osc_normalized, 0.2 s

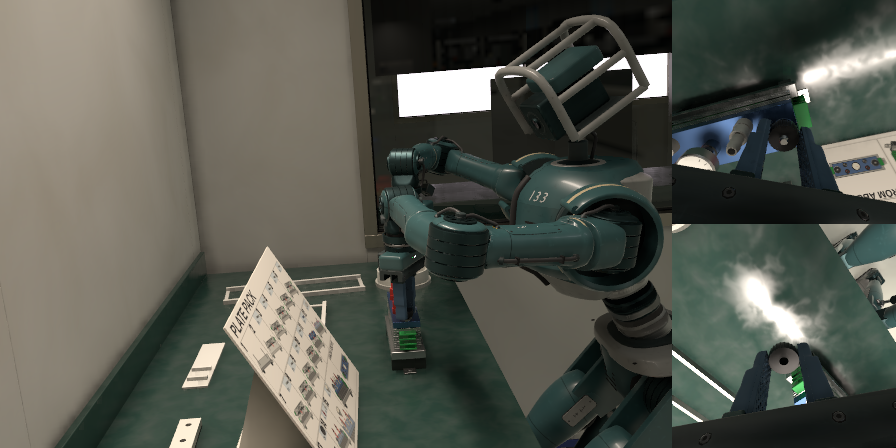R 352 -187 933, 0 0 -100, -89 46 0, 29. L 384 81 895, 0 0 -100, 47 88 0, 28. Base. Camera 462 1409 1365, 3 -98 -21, -100 -1 -8

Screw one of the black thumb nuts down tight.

[0.000, 0.000, 0.000, 0.000, 0.000, 0.000, 1.00, -0.002, 0.001, 0.000, -0.003, 0.002, -0.010, 1.00, 0.000, 0.000, 0.000]
